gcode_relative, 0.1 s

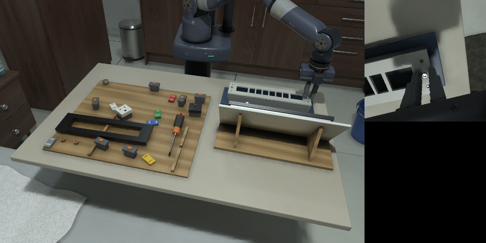R 496 480 67, 0 0 -100, 5 100 0, 14. Base. Camera 1483 125 715, -76 -10 -64, -14 99 0

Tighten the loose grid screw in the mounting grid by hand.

G91 G1 X0.4 Y-0.4 Z0.0 A-0.1 B0.1 C0.2 S0.3
